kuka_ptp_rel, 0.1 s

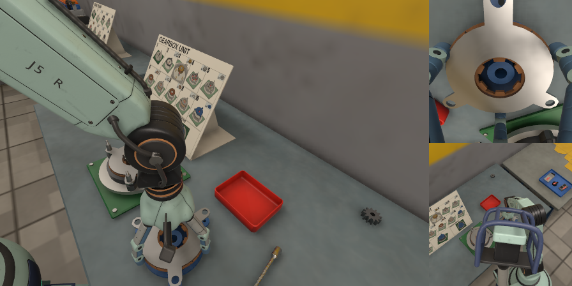R joints 6 7 123 2 39 -149, 357 -41 40, 0 0 -100, -78 63 0, 124, tips 0 -71 148, 61 35 148, -60 34 149. Torso joints 198. Base. Camera 350 -281 465, 28 73 -62, 94 -33 3

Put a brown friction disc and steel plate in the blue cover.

PTP_REL {A1 -0.21, A2 0.78, A3 0.33, A4 -0.02, A5 -1.09, A6 0.20}
GRIP(109.4)
